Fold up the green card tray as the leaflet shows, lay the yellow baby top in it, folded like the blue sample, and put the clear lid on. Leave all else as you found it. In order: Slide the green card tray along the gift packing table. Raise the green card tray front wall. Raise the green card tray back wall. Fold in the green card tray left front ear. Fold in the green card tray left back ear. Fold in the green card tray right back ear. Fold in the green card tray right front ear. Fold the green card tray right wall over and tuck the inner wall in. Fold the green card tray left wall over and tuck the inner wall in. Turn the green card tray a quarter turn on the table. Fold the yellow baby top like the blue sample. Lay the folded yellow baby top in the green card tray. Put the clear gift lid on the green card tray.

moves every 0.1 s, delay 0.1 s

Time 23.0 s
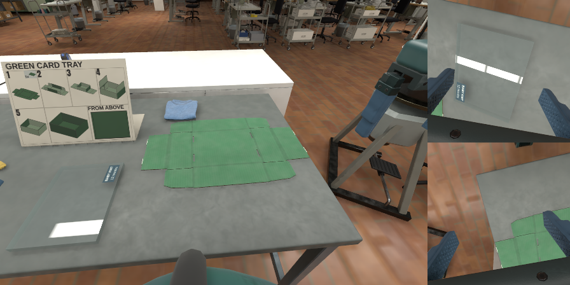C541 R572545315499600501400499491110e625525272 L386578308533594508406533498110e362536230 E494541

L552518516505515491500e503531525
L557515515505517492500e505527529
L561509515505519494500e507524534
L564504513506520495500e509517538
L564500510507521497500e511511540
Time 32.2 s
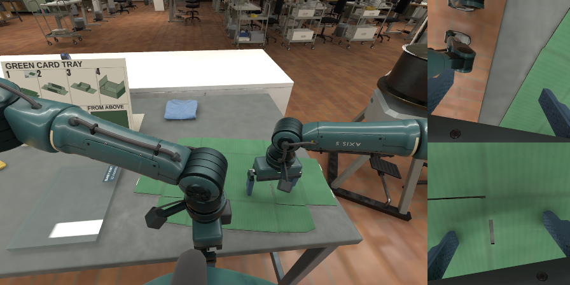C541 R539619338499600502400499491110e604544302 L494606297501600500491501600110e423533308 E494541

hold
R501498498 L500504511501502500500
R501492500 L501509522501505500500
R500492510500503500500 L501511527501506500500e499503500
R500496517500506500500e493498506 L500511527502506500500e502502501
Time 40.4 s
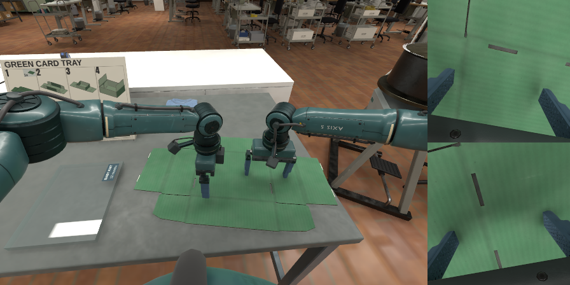C541 R540617352499600502400499509110e598544306 L494615344502600499511501599110e431540310 E494541

L500507501
L500506500
L500506500
L500507500
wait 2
R501508497 L500507498500499500500
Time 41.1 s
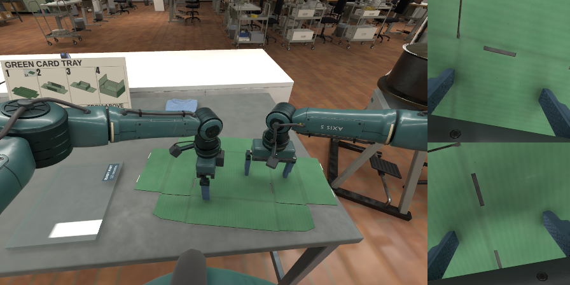C541 R540617353499600502400499509110e598544307 L494618345502600499511501599110e432542310 E494541

R502507495499498500500 L501506495
R503507492 L503506491500498500500
R505507489499497500500 L505506488500497500500
R505507489499497500500 L506506486500496500500
R505507489498497500500 L506506485500496500500
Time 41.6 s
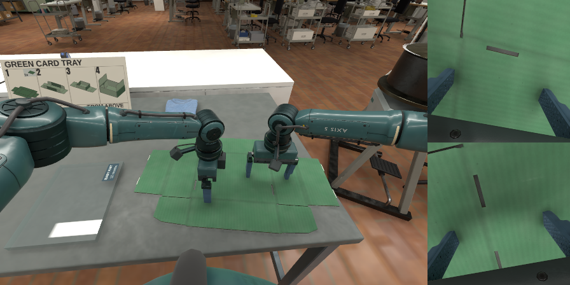C541 R541617350499600502400499506109e599544305 L495618341502600499508501600109e432542310 E494541

R506507488498497500500 L506506484500497500500
R506507488499497500500 L507506484500497500500
R506507488499497500500 L507506484500497500500
R505507489499497500500 L506506484500497500500
R505508489499497500500 L506505484500497500500e500499500
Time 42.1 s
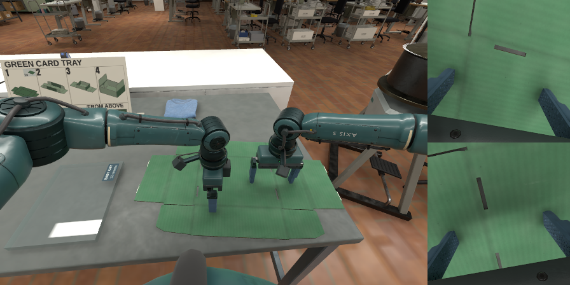C541 R543617345499600502400499500110e603544302 L498618334501600499502501600109e431541310 E494541

R505508488499497500500 L506505484500496500500e501498500
R506508488499497500500 L506505484500496500500e501499500
R506508488498497500500 L506506485500497500500e501500500
R506508488498497500500 L506506485500497500500
R505508488499497500500 L506506485500497500500
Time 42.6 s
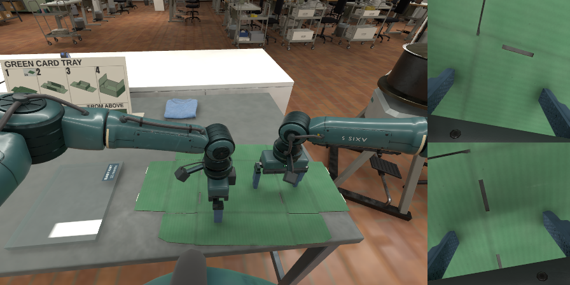C541 R545617341499600502400499496110e606543300 L500618327502600499496501600109e432539310 E494541

R505507488499497500500 L505506486500497500500
R505507488 L505506487500497500500
R504507491498498500500 L504506490
R503507493 L503506493500499500500
L502506495
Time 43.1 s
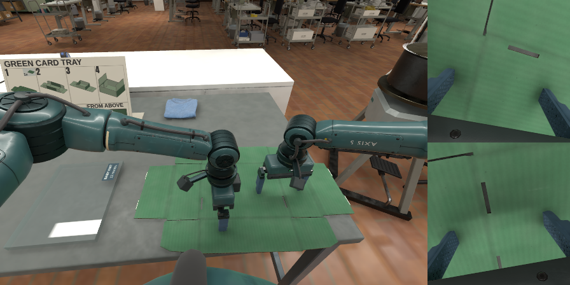C541 R546617338499600502400499491110e608543298 L502617322502600499492501600110e433539310 E494541

hold
R502507497
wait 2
R503507495499499500500 L503506495500499500500
R503507493 L504506492500498500500
R504507491499498500500 L505507489500498500500
